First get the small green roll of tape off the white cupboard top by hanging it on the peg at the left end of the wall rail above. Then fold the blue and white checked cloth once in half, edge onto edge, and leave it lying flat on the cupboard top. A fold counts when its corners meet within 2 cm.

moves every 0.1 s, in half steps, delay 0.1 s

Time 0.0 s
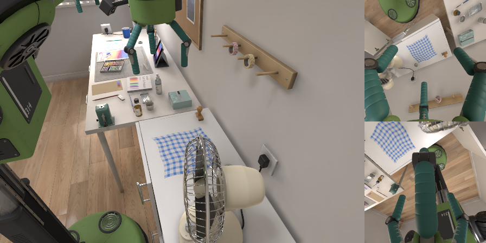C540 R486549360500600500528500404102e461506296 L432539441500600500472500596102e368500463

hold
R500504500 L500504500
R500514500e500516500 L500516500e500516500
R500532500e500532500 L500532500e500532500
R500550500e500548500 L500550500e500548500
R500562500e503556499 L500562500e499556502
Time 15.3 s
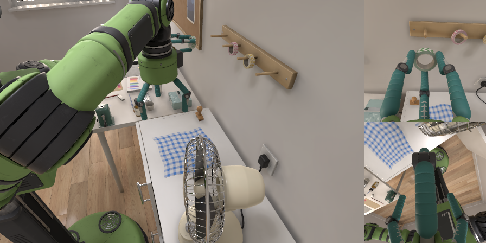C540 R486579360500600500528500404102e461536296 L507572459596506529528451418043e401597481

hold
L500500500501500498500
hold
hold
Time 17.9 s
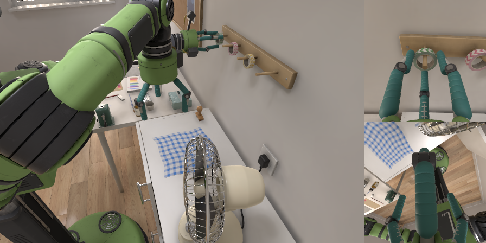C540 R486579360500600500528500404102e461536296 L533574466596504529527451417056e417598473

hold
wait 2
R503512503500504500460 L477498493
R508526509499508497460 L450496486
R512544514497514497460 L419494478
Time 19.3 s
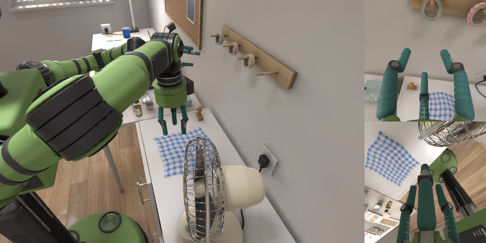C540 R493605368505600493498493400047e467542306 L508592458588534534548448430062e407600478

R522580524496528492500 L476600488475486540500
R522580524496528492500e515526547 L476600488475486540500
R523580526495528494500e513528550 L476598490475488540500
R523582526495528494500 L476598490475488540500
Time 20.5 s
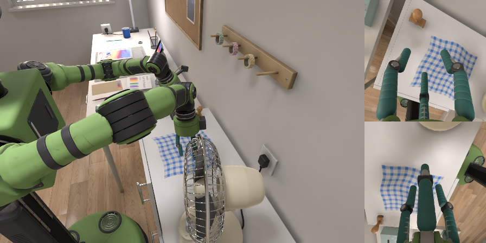C540 R505646381508598481450488414047e474564332 L495641452534592519590474465062e416609471

R522578524495528494500 L473596485475486538500
R520572523495526494500e496580547 L473592485475488538500
R517564520497522495500e494574538 L475588488476488536500
R512550516497516495500 L478572489480490531500
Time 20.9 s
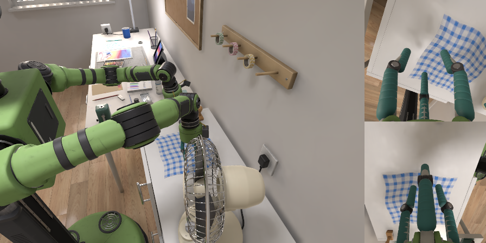C540 R508659385507597477437486424047e473578340 L491657450511599507596491475062e419613466

R510536509497512495500 L484556491484492524500
R505520506 L489532494
R501510503
hold
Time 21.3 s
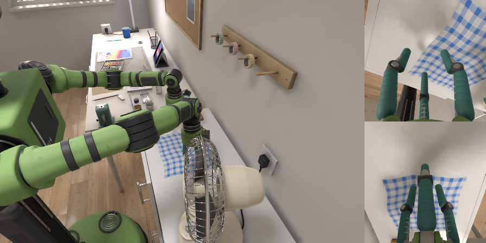C540 R509664386508597475433487427047e472583344 L489665449500600500598500479062e421615463

L500500500500498500500
hold
hold
hold
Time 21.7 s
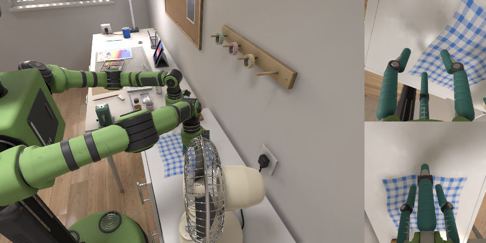C540 R509664386508597475433487427047e472583344 L489665449500600500598500479062e421615463

R503518499 L500518500500500500485
R503538499 L500538500
R501558498e497552503 L500556500
R503564499 L501560498
R501556498 L501552498
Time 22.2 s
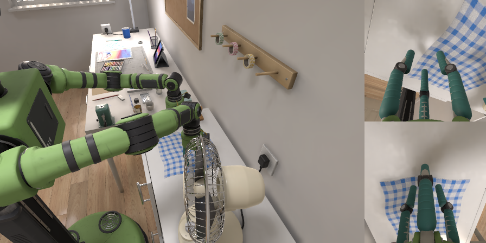C540 R509670386508597475433487427047e471590344 L489671449500600500598500479047e420618462

R501546498 L501544498
R500538500 L500536500
R499532502 L499532502
R500522500 L500520500
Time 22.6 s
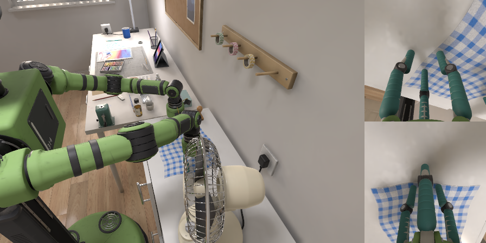C540 R509678386508597475433487427047e470595346 L489678449500600500598500479047e420620461

R500512500
hold
hold
R499512502499500502490 L503506499500500500490
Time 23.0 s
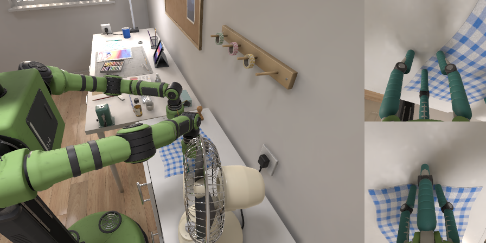C540 R509679386508597476433487427047e470596346 L489680449500600500598500479047e420621460

R498514506499500502490 L504506495500500500490
R498514508500500500490 L504506493500500500490
R498514508500500500490e495516503 L504508493500500500490
R498514508500500500490 L504508493500500500490
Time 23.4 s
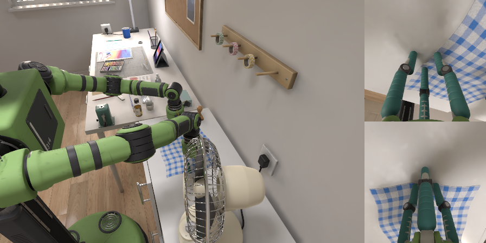C540 R509679386508597476433488427032e469597347 L489679448500600500598500479030e420621460

R499514504497500501490 L505508497500500500490
R499514502497500501490 L503508499500500500490
R500512500499500502491 L502506501502500501491
R500512500500500500492 L501506503502500501493
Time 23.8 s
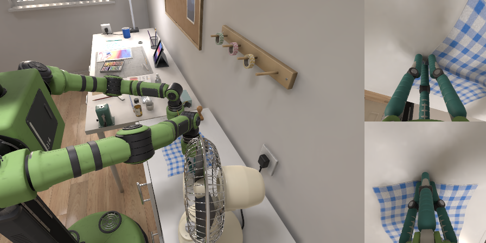C540 R509679387508597475433487427012e468598348 L489680447501600499598499479011e420621460

hold
hold
hold
R503488497501500498500 L501486503
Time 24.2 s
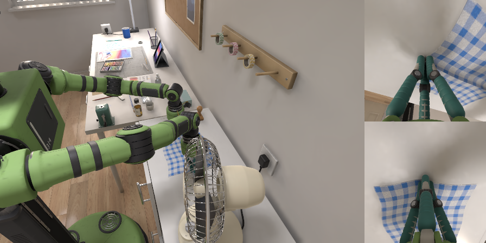C540 R508679388508597476433487427005e469598348 L489680447501600500598499479005e420621460

R505468497 L501464503501500498500
R505442497504500495500 L503440503502500494495
R503424499506500494495 L502424501502500492500
R501414498509500492500 L501416503503500490500
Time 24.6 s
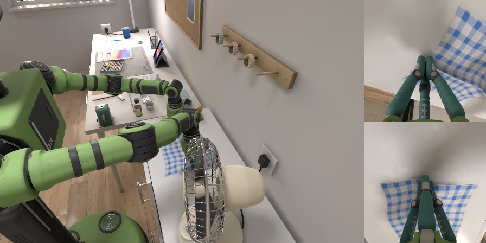C540 R509672388510597478433490427005e472591343 L490672447503600501598497479004e420619462

R504412499509500492500 L504414501503500490500
R508412501511500493500 L507414504504498489500
R510414501511500491500 L507416504506498489500
R508424501511500493500 L505426504505500491500
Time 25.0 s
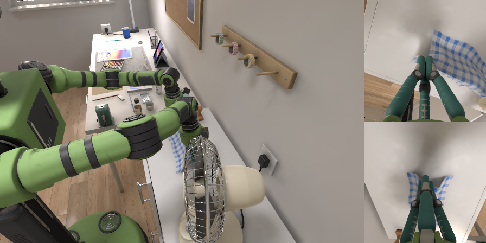C540 R510658388515598484433498426004e475579336 L491658447509600503597491479004e419614465

R507438498509500492500 L506438502503500490500
R505462497 L504462501
hold
hold
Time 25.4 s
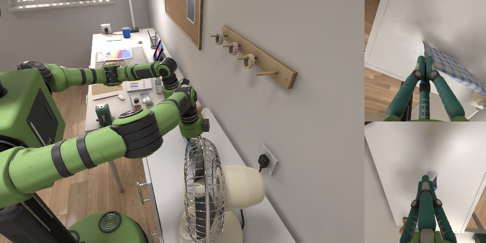C540 R511649388518598488433503426004e476574332 L491650447514599504597488479003e419612466

hold
hold
R485512495503500497500 L484514497503500497500
R468526488509498492500 L468528490505500491500
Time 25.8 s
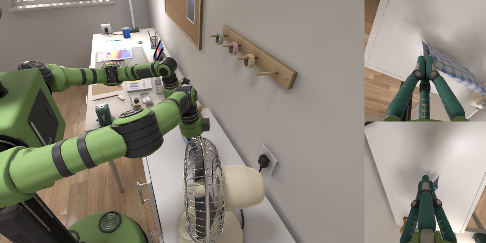C540 R511650388519598488433504426004e476574332 L491650447514599504597487479003e419612467

R451542482514498490500 L449542484506500487500
R442548479516498488500 L441548481505500485500
R438552478516498488500 L437550480505500485500
R438552478514498490500 L439554481504500487500
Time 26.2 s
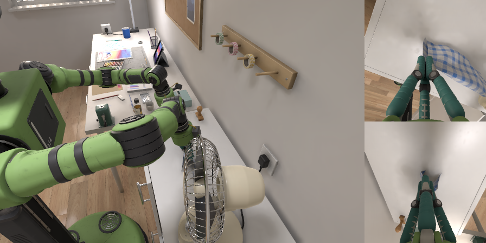C540 R502657385525597496434514426004e478573324 L482657444522597508596480479003e408617471

R440552479513498492500 L441552481504500489500
R442550479511498493500 L443552482503500490500
R443548480510498495500e504514489 L443548482502502492500
R445548481509498497500e503512490 L445548482502502494500
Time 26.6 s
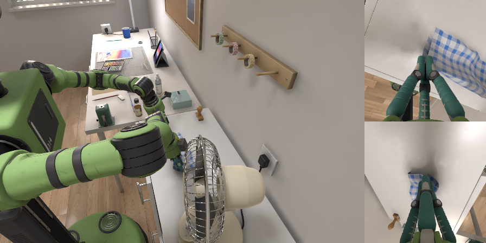C540 R492666381530595503436523427004e479574320 L472666441528595510594474478003e398621474

R445548481509498497500e504518489 L445546482502500494500
R447548481509498497500 L447546483e455506511
R453542483507498498500 L450542484501500496500
R461534485505498497500 L460536487501500496500
